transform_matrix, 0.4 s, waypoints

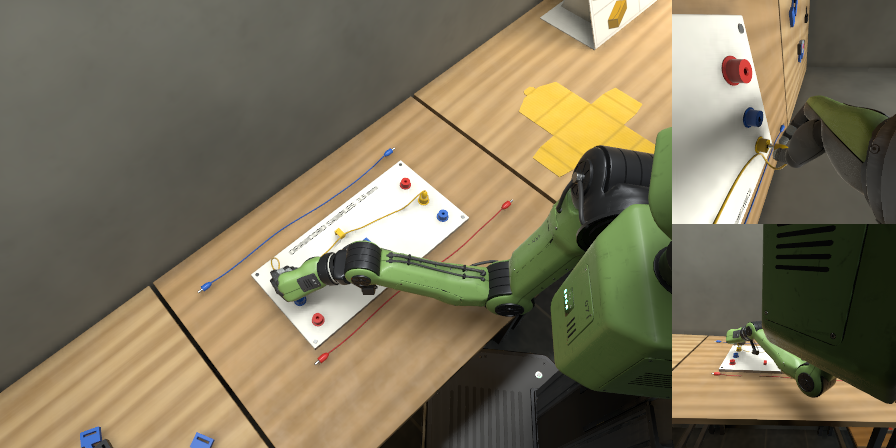R 616 -163 57, 61 -52 -60, 66 75 2, 2, tips 17 35 125, 16 58 125, 7 45 65, -10 42 57. Base. Camera 369 298 1104, 12 -49 -86, -99 -13 -6
matrix: -0.443 0.658 0.609 0.616 0.409 0.753 -0.516 -0.163 -0.798 0.021 -0.603 0.057; gripper: 0.002; thumb: 0.017 0.035 0.125; index: 0.016 0.058 0.125; middle: 0.007 0.045 0.065; ring: -0.010 0.042 0.057
base: 0.000 0.000 0.000

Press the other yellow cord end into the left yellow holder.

matrix: -0.444 0.656 0.610 0.616 0.409 0.754 -0.514 -0.163 -0.797 0.021 -0.603 0.053; gripper: 0.000; thumb: 0.018 0.041 0.123; index: 0.017 0.052 0.123; ring: -0.010 0.041 0.057
